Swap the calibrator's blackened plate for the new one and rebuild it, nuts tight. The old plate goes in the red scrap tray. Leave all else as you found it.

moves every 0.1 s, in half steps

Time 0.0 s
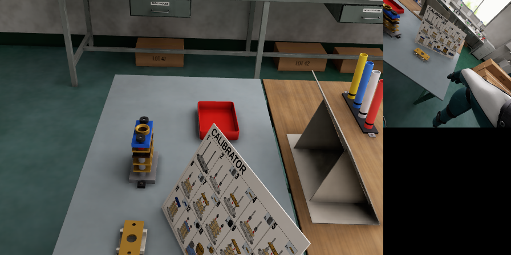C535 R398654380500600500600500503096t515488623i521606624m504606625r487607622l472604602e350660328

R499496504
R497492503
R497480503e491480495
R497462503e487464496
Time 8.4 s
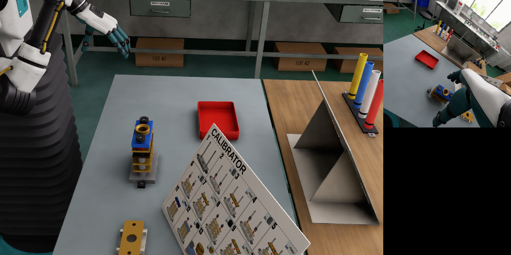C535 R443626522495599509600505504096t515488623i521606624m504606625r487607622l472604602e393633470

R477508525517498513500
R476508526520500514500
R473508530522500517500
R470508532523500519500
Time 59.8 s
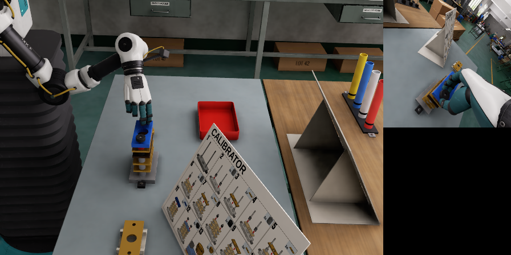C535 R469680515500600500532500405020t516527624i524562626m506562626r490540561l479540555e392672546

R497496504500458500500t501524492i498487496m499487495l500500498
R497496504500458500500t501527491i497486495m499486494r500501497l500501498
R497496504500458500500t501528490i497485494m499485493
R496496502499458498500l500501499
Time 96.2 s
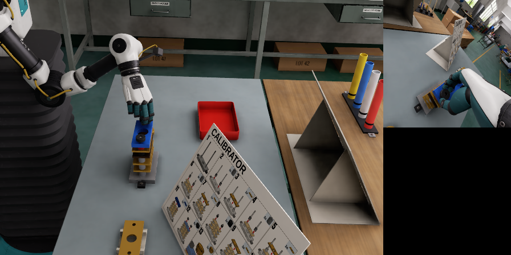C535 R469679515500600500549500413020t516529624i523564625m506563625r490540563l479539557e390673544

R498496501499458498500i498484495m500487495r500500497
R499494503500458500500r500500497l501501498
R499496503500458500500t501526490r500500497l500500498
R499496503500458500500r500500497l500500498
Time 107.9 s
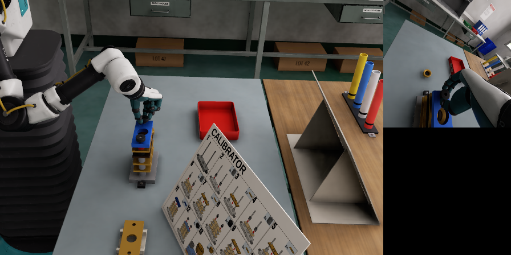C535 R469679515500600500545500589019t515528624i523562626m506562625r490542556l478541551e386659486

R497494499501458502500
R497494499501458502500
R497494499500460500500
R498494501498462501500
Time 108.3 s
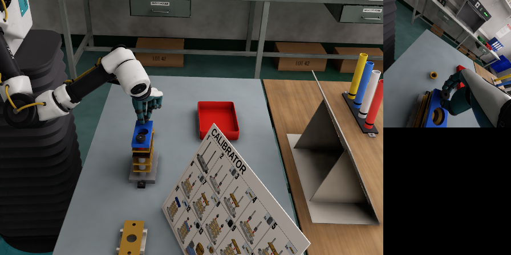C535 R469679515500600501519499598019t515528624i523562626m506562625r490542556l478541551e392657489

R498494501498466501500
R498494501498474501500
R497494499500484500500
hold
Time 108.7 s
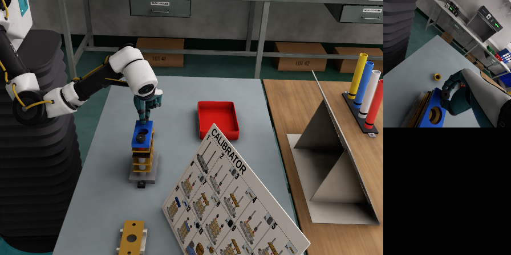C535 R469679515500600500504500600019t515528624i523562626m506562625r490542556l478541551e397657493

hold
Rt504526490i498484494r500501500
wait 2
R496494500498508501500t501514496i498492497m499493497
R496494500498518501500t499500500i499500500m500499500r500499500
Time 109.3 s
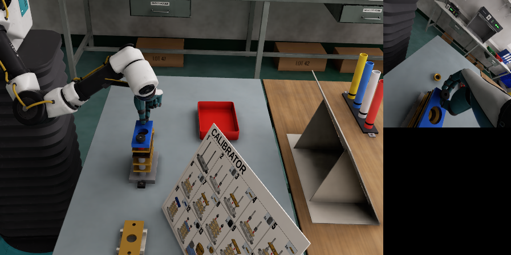C535 R469679515500600501503499600019t515528624i525562626m507562625r490543556l478541551e397657492

R497494499498534501500t500498500i499502500m500502500
R498494501499550498500t501496500i500504500m500504500
R498496501499562498500t501490500i500511499m500510499r500499502l500499501
R497498499500570500500i499513499m500512499l501498505
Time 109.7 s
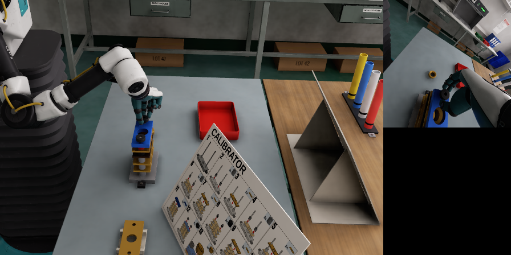C535 R469678515500600500533500594030t515523624i524568626m506568626r490542557l478541551e390658487

R498498501500574500500t500495500i499510499m500508499r500499506l500499504
R497496504500574500500i500503500m500502500r500499504l500499503
R498496505500572500500i500499500l500499504
R499498503500572500500r500500502l501499504
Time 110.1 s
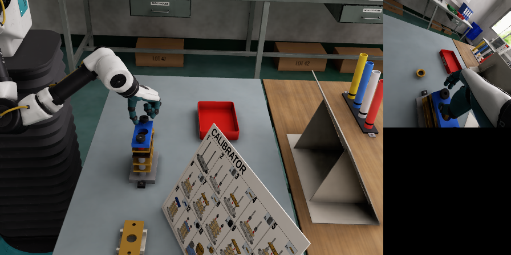C535 R468678515499600500574500567043t515518624i524577625m506576625r490540562l478539556e380661486

R499498503499574498500l501500504
R499498503499574498500i500499500r500500502
R499498503500574500500r500500502
R501498502498574501500
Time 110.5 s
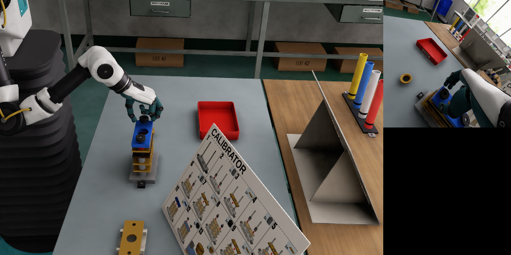C535 R469678515501600501596499530042t515518624i523576625m506575625r490540564l479539560e377670499

R501498502498572501500r500500502
R500498504498572501500
R498498505498574501500
R498498505499574503500
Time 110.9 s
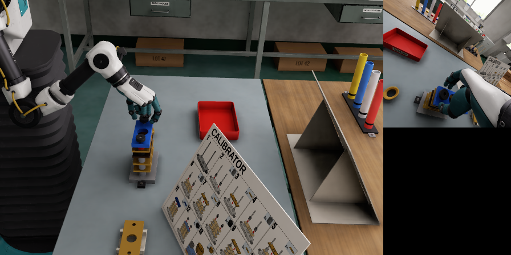C535 R469678515501600501597499474042t515518624i523575625m506575625r491540566l479539560e380676522

R499498503499574503500
R501498502499572503500
R501498502498574501500
R500498504498574501500
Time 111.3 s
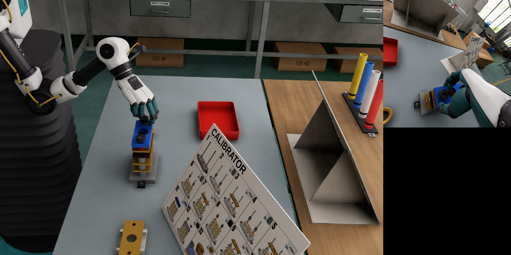C535 R469678515501600501572500431042t515518624i523575625m506575625r491540566l479539560e386675538

R498498505498572501500
R500496504499570503500
R499498503499566503500
R499498503498558501500
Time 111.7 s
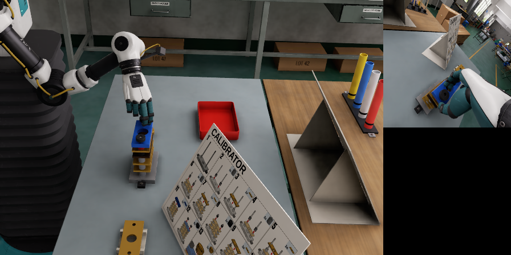C535 R469678515500600500532500405042t515518624i523575625m506575625r490540566l479539560e393672546

R499498503500542500500
R498496501500526500500
R498496501500514500500
hold
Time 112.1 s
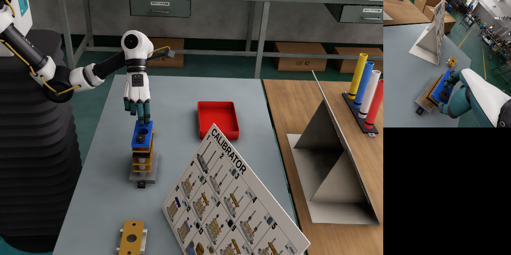C535 R469678515500600500511500401042t515518624i523575625m506575625r491540566l479539560e397669546

hold
hold
Rt500504500i500496500m500495500
R498500501
Ri500496500m500495500
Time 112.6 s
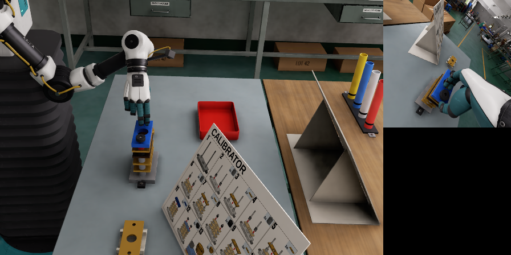C535 R469679515500600500511500401036t515521624i523572625m506572625r491540566l479539560e397669547

R496500502500498500500t500503500i500496500m500495500
R497496504500494500500t500503500m500495500
R497496504500490500500i500496500m500495500
R499496503500480500500t500503500i500496500m500495500
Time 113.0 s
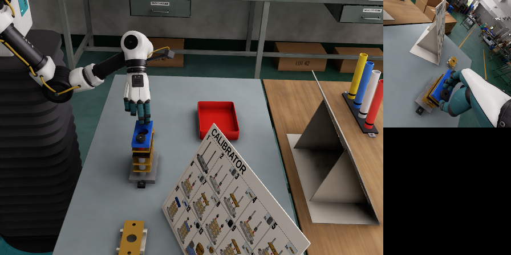C535 R469679515500600500514500401028t515524624i523568625m506566625r490540566l479539560e396670547

R498496501500472500500t500503500m500495500
R496496502500464500500t500503501i500496501m500500499
R496496502500460500500t500499500i500496500m500501499
R498496501500458500500i500498500m500501500
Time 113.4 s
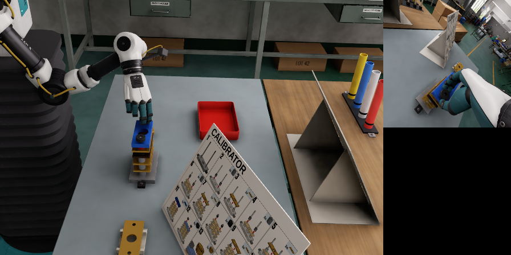C535 R469679515500600500536500407024t515526625i524565626m506565625r490540566l479539560e392672546

R498496501499460498500t501510498i499496499m500494499r500500499l500500499
R496498502499458498500t501517495i499493497m500490497r500500497l500500497
R497498504500458500500t501514497i499494498m500493498
R499496503500458500500t500515496i499493497m500492497r500500497l501500497
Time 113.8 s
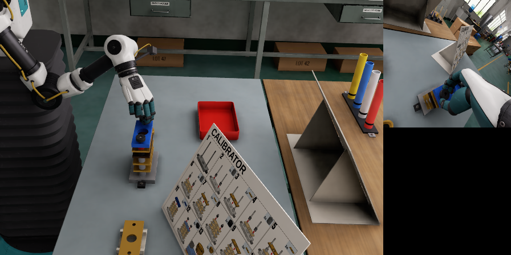C535 R469679515500600500561500420020t516528624i524564625m506563625r491540564l479539557e388674542

R499496503500458500500t500517495i499491497m499491496r500500497l501501497
R498496501500458500500t501519495m499490496
R498496501500460500500t501519494i499491497r499500497l500500498
R498496501502458499500t501520494i498490497r499500497l500500498
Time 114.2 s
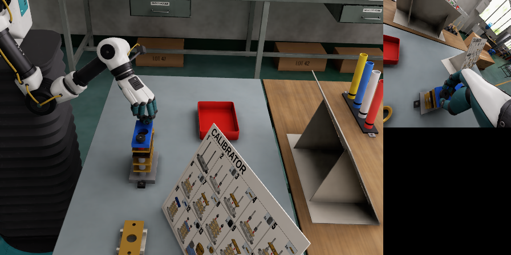C535 R469679515500600500580500441020t516528624i524563625m506562625r490540560l479540554e384676536

R499496503502458499500t500521493m500490496l500500498
R496496502500458500500t501523492i498489496m500489495r500501498l500501498
R496496502499460498500t501524492i498488496m500488495r500501498
R496496502499458498500t501525491i498487496l500501499
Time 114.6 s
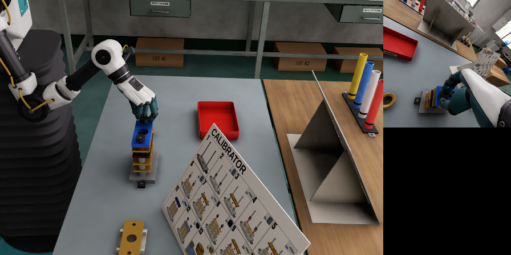C535 R469679515500600500594500465019t516529624i523564625m506562625r490541557l479541552e382677527

R496496502500458500500m500487495r500501499l500501499
R498496501500458500500m500487494
R499496503502460499500
R497496504502458499500t500525491i498486495r500502499
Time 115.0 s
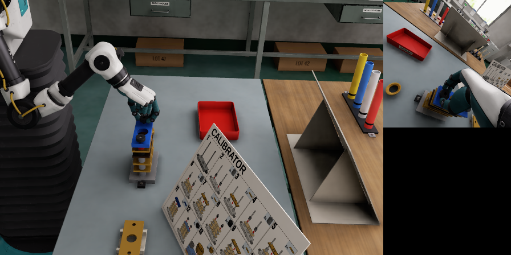C535 R469679515500600500600500493019t516529624i523564625m506562625r490542556l478542551e379675515

R497496504500458500500
R497496504500458500500
R497496504501460502500
R496496502503458501500
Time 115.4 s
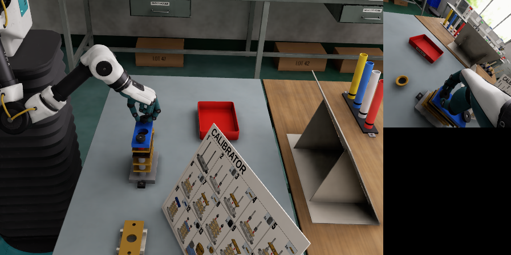C535 R469679515500600500598500521019t515529624i523563625m506563625r490543556l478542551e378671502

R498496501502458499500
R498496501500458500500
R498496501500460500500
R498496501500458500500
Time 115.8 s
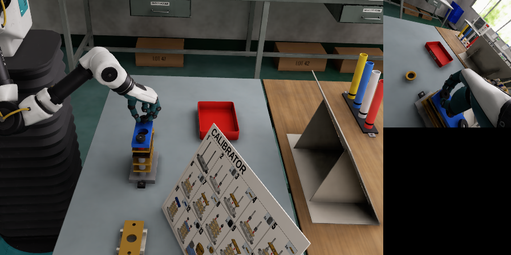C535 R469679515500600500589500545019t514529624i523563625m506563625r490543556l478542551e378665491

R498494501500458500500
R499494503500458500500
R499494503500460500500
R498494501500460500500
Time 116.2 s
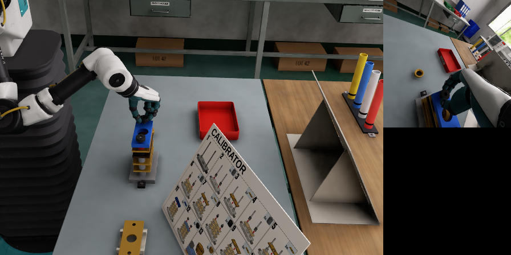C535 R469679515500600500571500571019t514529624i523563625m506563625r490543556l478542551e381661486

R498494501501458502500
R498494501501458502500
R498494501500458500500
R498496501500460500500
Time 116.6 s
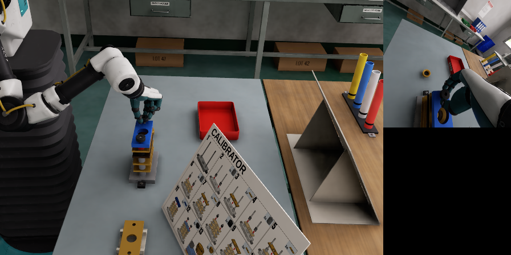C535 R469678515500600500548500587019t514529624i523563625m507563625r490543556l478542551e386658486

R496498502500458500500t503525491i499488496m499485493
R496498502500458500500
R498496501500458500500
R498496501500462500500
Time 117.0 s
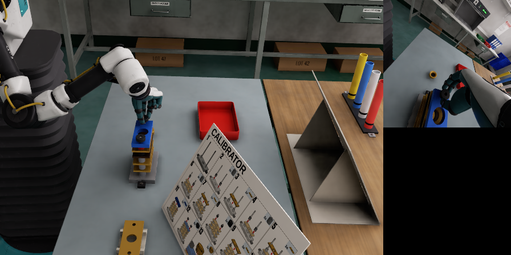C535 R469678515500600500522500598019t514529624i525563625m506563625r490543556l478542551e393657489

R498496501500468500500
R496496502500476500500
R498496501500484500500
Rt504525491
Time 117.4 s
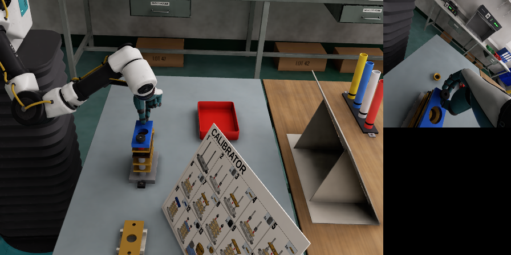C535 R469678515500600500505500600019t514529624i525563625m506563625r490543556l478542551e397657492

R498496501
hold
hold
R496494502
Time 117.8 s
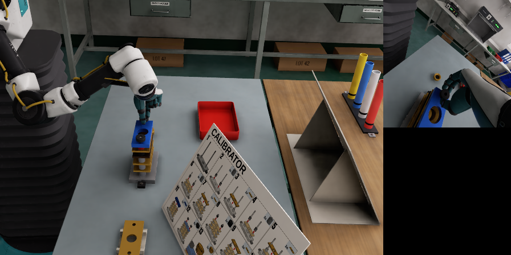C535 R469678515500600500503500600019t515529624i525563625m506563625r490543556l478542551e397657492

R496492502
R498490501
R498490501
hold
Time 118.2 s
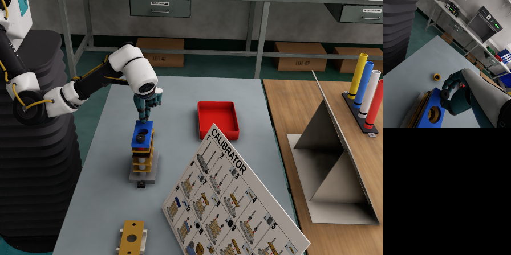C535 R469677515500600500503500600019t515529624i525563625m506562625r490543556l478542551e398656492

hold
hold
R498486501500504500500
R497476504500508500500t504525490i497488496
R493472508500514500500
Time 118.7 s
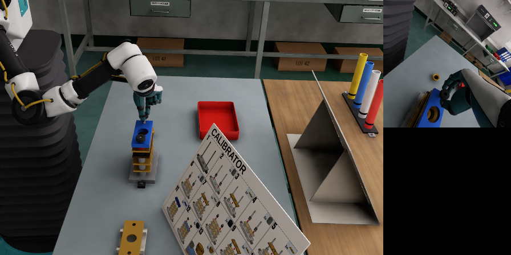C535 R469675515500600500507500600019t516529624i524563625m506562625r490543556l478542551e397656491

R486476516500520500500
R475484526500528500500
R464492536500532500500
R459500543500536500500
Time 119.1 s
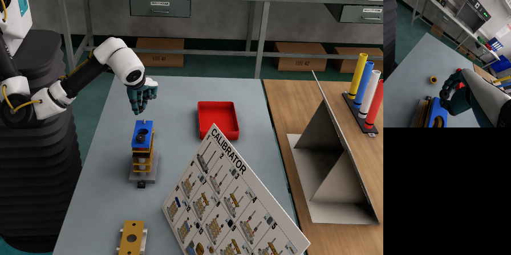C535 R465673519500600500523500597019t516529623i524563625m506562625r490543556l478542551e391657487

R458502545500536500500
R459504547500538500500
R459504544500536500500
R463510538500536500500
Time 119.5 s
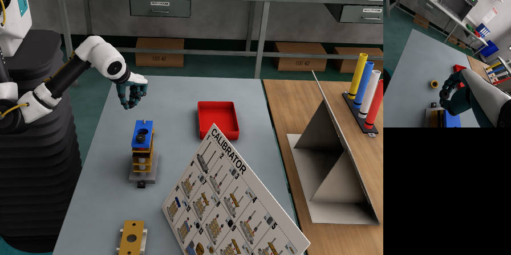C535 R456674528500600500549500587019t516529623i524563625m506562625r490543556l478542551e380662488

R466518535500534500500
R470540530500528500500
R472562529500520500500t501525491
R479582526500514500500
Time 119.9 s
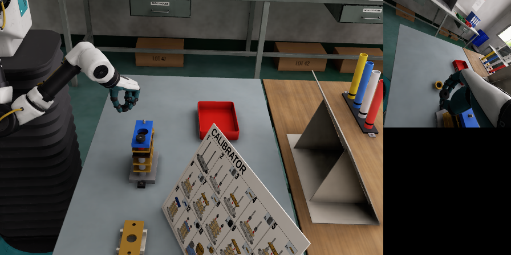C535 R450683534500600501563500577019t516529624i524563625m506562625r490543556l478542551e370671498

R486590522500510500500
R492592515498508501500
R492592511498506501500
R495588507
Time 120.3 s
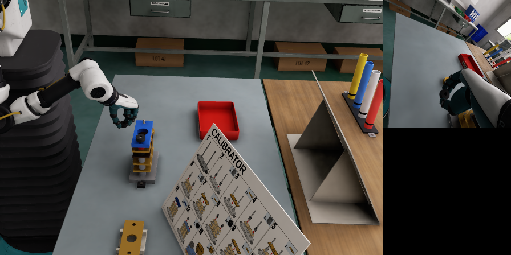C535 R449702536499600500567500574019t516529624i524563625m506562625r490543556l478542551e361678512

R496580506
R497560504
R499540503
R501524502
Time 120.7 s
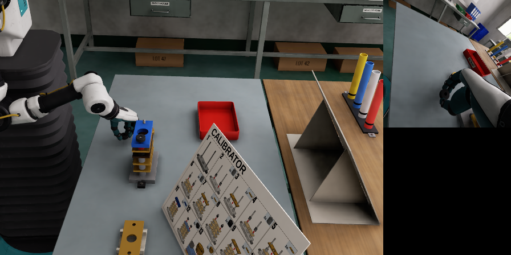C535 R448713537499600500567500574019t516529623i524563625m506562625r490543556l478542551e357679516

R501518502
R499512503
R499510503
hold
